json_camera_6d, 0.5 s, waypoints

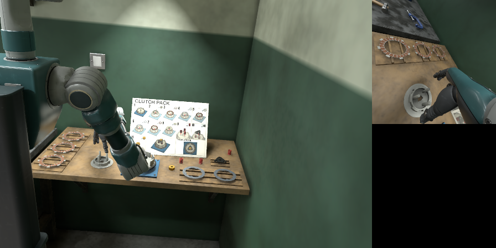R -411 106 1405, -8 92 38, -64 -34 69, 96, tips 15 -10 124, 23 103 125, 6 104 125, -10 40 66, -21 39 60. Base. Camera 757, 9 -92 -38
{"arm": {"position": [-0.411, 0.106, 1.405], "rotation": [-0.762, 0.188, -0.620, -0.642, -0.341, 0.687], "gripper": 0.096, "thumb": [0.015, -0.010, 0.124], "index": [0.023, 0.103, 0.125], "middle": [0.006, 0.104, 0.125], "ring": [-0.010, 0.040, 0.066], "little": [-0.021, 0.039, 0.060]}, "base": [0.000, 0.000, 0.000]}

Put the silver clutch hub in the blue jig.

{"arm": {"position": [-0.417, 0.177, 1.434], "rotation": [-0.785, 0.180, -0.593, -0.615, -0.342, 0.710], "gripper": 0.096, "thumb": [0.015, -0.011, 0.124], "index": [0.023, 0.103, 0.125], "middle": [0.006, 0.104, 0.125], "ring": [-0.011, 0.040, 0.066], "little": [-0.020, 0.039, 0.060]}, "base": [0.000, 0.000, 0.000]}
